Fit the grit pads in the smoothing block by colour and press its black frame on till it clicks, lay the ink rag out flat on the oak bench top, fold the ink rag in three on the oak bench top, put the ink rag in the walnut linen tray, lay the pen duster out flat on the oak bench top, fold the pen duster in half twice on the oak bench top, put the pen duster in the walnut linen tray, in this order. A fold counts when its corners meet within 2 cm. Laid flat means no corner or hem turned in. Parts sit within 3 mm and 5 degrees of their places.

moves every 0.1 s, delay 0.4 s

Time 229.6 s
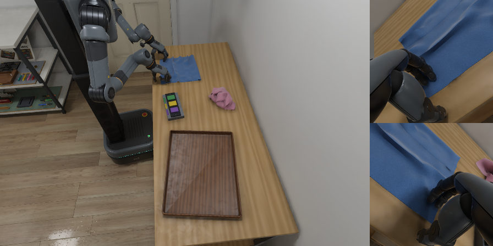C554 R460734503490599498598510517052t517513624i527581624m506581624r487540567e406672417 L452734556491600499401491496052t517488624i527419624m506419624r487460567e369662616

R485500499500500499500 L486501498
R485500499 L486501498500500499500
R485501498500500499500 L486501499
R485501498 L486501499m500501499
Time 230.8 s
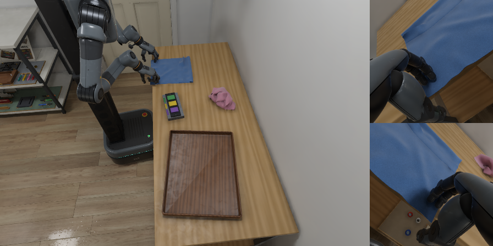C554 R442734501494600498598506517052t517513624i527581624m506581625r487540567e396667412 L436735554495600499400495496052t517488624i527419624m506419624r487460567e356657616

R499501500
hold
hold
hold
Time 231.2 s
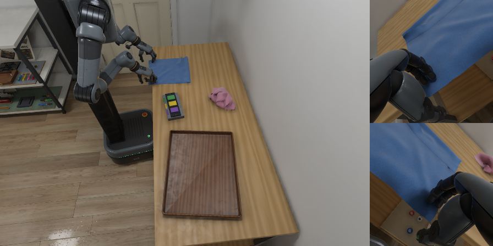C554 R438734500495600499598505517052t517513624i527581624m506581625r487540567e394666411 L432735554496600499400496496052t517488624i527419624m506419624r487460567e353656616

R500500500500500499500 L499500500500500500500
R500499500500500498500 L499500500500500498500
R499499500500500495500e501500498 L500499500501500495500e497498501
R499498500501500492500 L499498500501500492500
R499498500501500489500 L498497500501500489500
R498498500501500486500 L498498500501500486500
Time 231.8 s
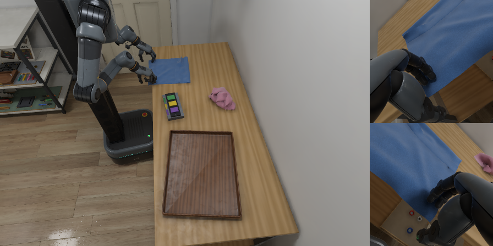C554 R438734500495600499598505517052t517513624i527581624m506581625r487540567e394666411 L432735554497600499400496496052t517488624i527419624m506419625r487460567e353655616

R497499501502500484500 L498500499502500484500
R497501501502499483500 L498501499502500482500
R498503500502499482500 L498504499502501482500
R500505500502500482500 L498506499501501483500
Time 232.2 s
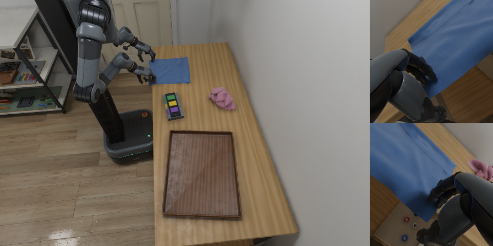C554 R438733500507600499598494517052t517513624i527581624m506581625r487540567e393665411 L432734554508600501400508496052t517487624i527419624m506419625r487460567e350654615

R500506501502500483500 L499507499501500483500
R500507501501499483500 L500506500502500482500
R500507501501499483500 L500506500502501482500
R500506500502500483500 L501506499501501483500
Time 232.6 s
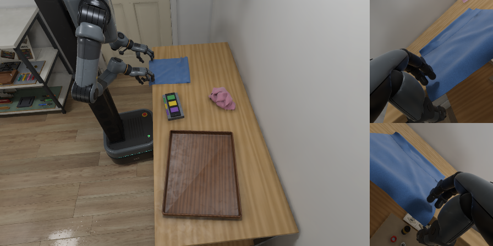C554 R438733501532595502593469517052t517513624i527581624m506581625r487540567e392665411 L432734554532594504406533497052t517487624i527419624m506419625r487460567e345654612

R501506501502500483500 L502506499501501484500
R501506501501500485500 L501506499502501485500
R501504501501500488500 L501505499501500487500
R501503500501499491500 L501503500501500490500
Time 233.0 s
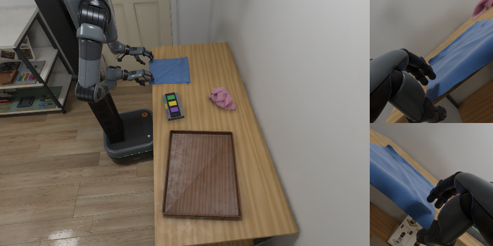C554 R439735501555583505582445517052t517513624i527581624m506581625r487540567e393669415 L433737554556583507417556499052t517487624i527419624m506419625r487460567e346658610

R501503500500499494500 L500502500501500495500
R501501500500500497500 L501501500500500498500
R505500500 L505500501500500499500
R510500501 L509500501
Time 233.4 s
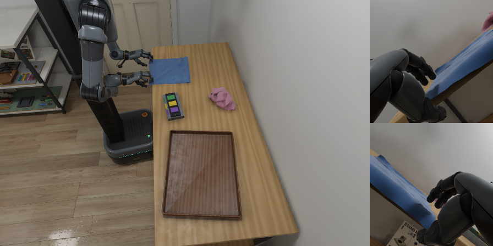C554 R440737502572569507567427515052t517513624i527581624m506581625r487540567e395673421 L434738553573568508432574501052t517487624i527419624m506419625r487460567e351663606

R513500501 L512500501
R512499501 L513499501
R510497501 L511497501
R508494501 L508495501
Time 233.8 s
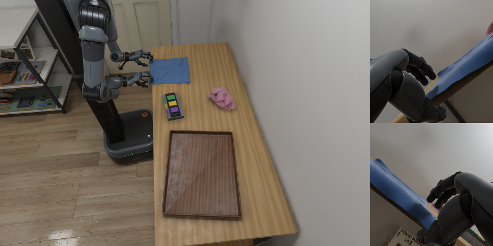C554 R441737502576564508563424515052t517513624i527581624m506581625r487540567e396674422 L435739553577563508436577502052t517487624i527419624m506419625r487460567e352665605

R505492500 L505492501
R502490500 L503490501
R501490500 L501490500
R500490500 L500490500
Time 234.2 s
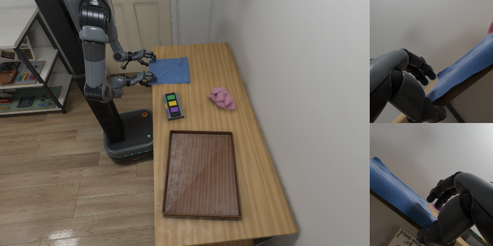C554 R446737502576564508563424515052t517513624i527581624m506581625r487540567e398674422 L441738554577563508436577502052t517487624i527419624m506419625r487460567e354666606

R500492500 L500492500
R500495500 L500495500
R500497500 L499497500
hold
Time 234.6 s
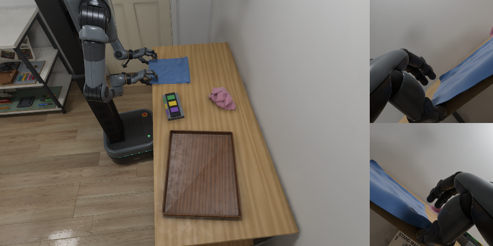C554 R447733502576565508563424515052t517513624i527581624m506581625r487540567e399673420 L442734554577563508436577502052t517487624i527419624m506419625r487460567e353664607

L500500500
hold
Rt500504500i500497500m500497500 Lt500497500i500503500m500503499
R498501500t500506500i500495500m500495500 L499501499t500495500i500505500m500506499
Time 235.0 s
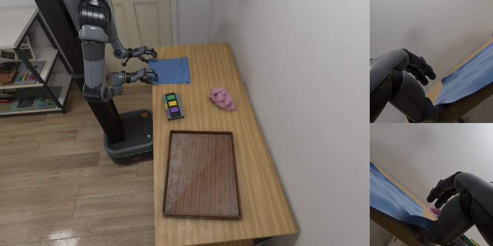C554 R447730502576564508563424515052t517513624i527581624m506581625r487540567e399672419 L442732554577563508436577502052t517487624i527419624m506419625r487460567e353663608

R496501500t500506500m500495500 L497502499t500495500m500505500
R495501500t500504500i500495500m500495500 L496503500t500496500i500505500m500505500
R495501499t500504500i500495500m500495500 L497503500t500496500i500505500m500504500
R495500499m500495500 L497502500t500496500m500505500
R496500500t500504500i500496500m500495500 L497501500t500496500i500504500m500505500
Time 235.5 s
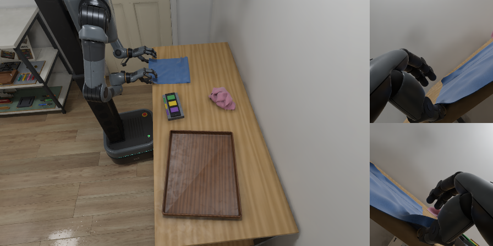C554 R447731502576564508563424515044t517517624i526578624m506577625r487540567e398672419 L442732554577563508436577502045t517484624i526423624m506423624r487460567e353663608

R497500500t500504500i500496500m500495500 L498501500t500496500i500504500m500505500
R498501500t500504500i500496500m500495500 L499501500t500496500i500504500m500505500
Rt500504500i500496500m500495500 L499501500t500496500i500504500m500505500
Rt500504500i500496500m500495500 Lt500495500i500504500m500505500
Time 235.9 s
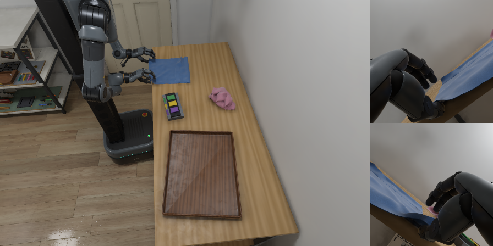C554 R445731502576564508563424515034t517521624i526572624m506571625r487540567e398672419 L440733554577563508436577502035t517480624i526428624m506429624r487460567e352663608

R500499500t500504500i500496500m500495500 Lt500495500i500504500m500505500
Rt500504500i500496500m500495500 Lt500495500i500504500m500505500
Rt500505500i500496500m500495500 Lt500495500i500504500m500505500
Rt500505500i500496500m500495500 Lt500495500i500504500m500505500
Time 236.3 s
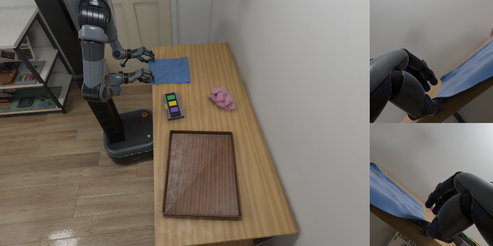C554 R444731502576564508563424515024t517526624i525567624m506565625r487540567e397672419 L440733554577563508436577502025t517475624i525433624m506435624r487460567e352663608

Rt500505500i500495500m500495500 Lt500495500i500504500m500505500
Rt500505500i500495500m500495500 Lt500495500i500505500m500505500
Rt500505500i500495500m500495500 Lt500495500i500505500m500505500
Rt500505500i500495500m500494500 Lt500495500i500505500m500505500
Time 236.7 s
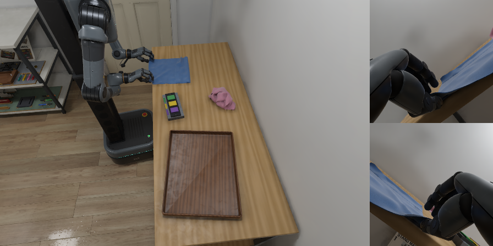C554 R444731502576564508563424515014t517531624i525563625m506559625r487540567e397672419 L440733554577563508436577502013t517469624i525438624m506441625r487460567e352663608

Rt500505500i500495500m500494500 Lt500495500i500505500m500505500
Rt500505500i500495500 Lt500494500i500505500m500505500
Rt500506500i499495500 Lt500492499i499506499
Rt500508499i499494499 Lt500497499i499507499
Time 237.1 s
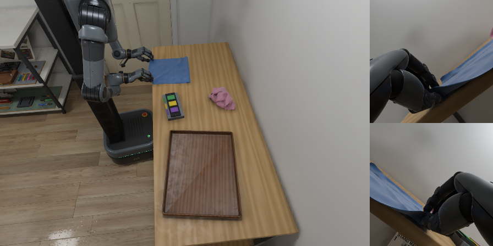C554 R444731502576564508563424515002t517537624i524557625m506553625r487540567e397672419 L440733554577563508436577502002t517463624i524443625m506447625r487460567e352663608

Rt500509497m500494497 Lt501484495i499508497m500509495r500500499
Rt502522492i499488496m500488494r500500498 Lt503472489i499513495m500515492r500500497
Rt504532485i499483493m500484490r500500497 Lt505462482i499517492m500519488
Rt505536483i498482492m500483489 Lr500500497
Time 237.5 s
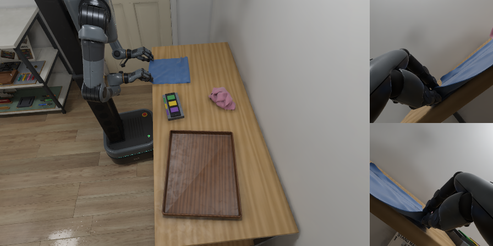C554 R444731502576564508563424515000t517538625i524553626m506551626r487540567e397672419 L440733554577563508436577502000t517463625i524447625m506448627r487460567e352663608

Rm500483489r500500497 Lr500500497
Rr500500497 Lr500500497
Rt504534483r500500497 Lr500500497
Rr500500497 Lr500500497
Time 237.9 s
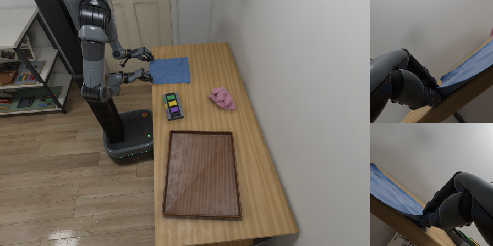C554 R444731502576564508563424515000t517540625i524551625m506549626r487540565e397672419 L440733554577563508436577502000t517463625i524448625m506449626r487460564e352663608

Rr500500497
Lr500499498
Rr500501498
Lr500499499
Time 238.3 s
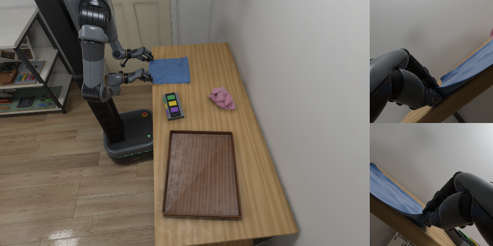C554 R444731502576564508563424515000t517541624i524552625m506549625r487540561e397672419 L440733554577563508436577502000t517463625i524448625m506449626r487460560e352663608

Rr500501499 Lr500499499
Rr500501499 Lr500499499
Rr500501499 Lr500499499
Rr500501499
Rr500501499
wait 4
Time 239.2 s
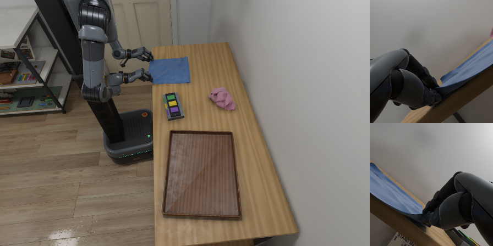C554 R444731502576564508563424515000t517541624i524552625m506549625r486543556e397672419 L440733554577563508436577502000t517463625i524448625m506449626r486457556e352663608

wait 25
R500499500 L501499500
R501497500 L501496500
R501495500500500501500 L502494500500500501500
R503491500 L502491500
R504487501500500501500 L503487500499500502500
R505484501500500502500 L504483500499500502500
R507481501500500503500 L506479501500500502500
R509478501500500503500e505493490 L508475501500500503500
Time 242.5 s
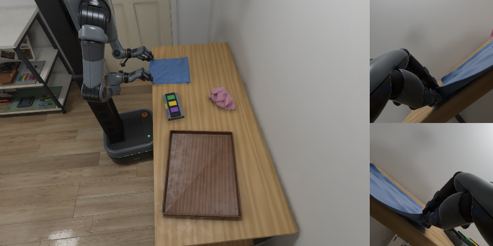C554 R444730502576565508563424515000t517541624i524552625m506549625r486543556e397672418 L440732554577564508436577502000t517463625i524448625m506449626r486457556e352663608

R510475501500500503500 L510473501500500504500
R512473501499500504500 L512473502500500504500
R514473502499500504500 L513472502499500504500
R517473502500500504500 L515472502499500504500
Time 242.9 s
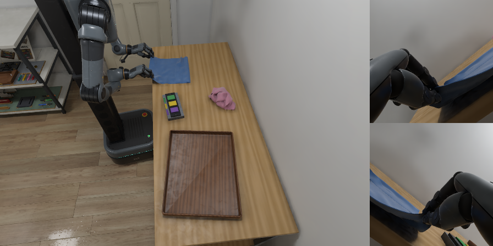C554 R447723503574567508566426515000t517541624i524552625m506549625r486543556e397670415 L442725554575566508434575501000t517463625i524448625m506449626r486457556e351659611

R518473503500500504500 L517472502500500504500
R519473502499500504500 L519473502500500504500
R520474502500500504500 L520473502500500504500
R522474503500500504500 L521473502499500504500
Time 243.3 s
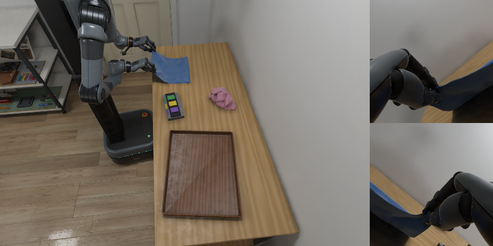C554 R452712503570571507570430516000t517541624i524552625m506549625r486543556e399666411 L447714555570571507429570501000t517463625i524448625m506449626r486457556e349654615

R522474503500500504500 L521474502499500504500e508502503
R523475503499500504500 L522475503500500503500
R523476502499500504500e510506505 L523476503500500504500
R524475503500500504500 L524475504500499504500
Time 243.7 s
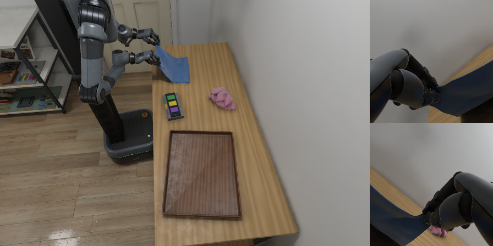C554 R460701504565576507574435516000t517541624i524552625m506549625r486543556e400665409 L454702556565575507424566501000t517463625i524448625m506449626r486457556e349652617

R524475503500501504500 L524475503500499504500
R523476503500501504500 L524476503500500504500e526506505
R523476503499500504500 L523476503500500504500
R523477503499500504500e519509513 L523477503499500504500
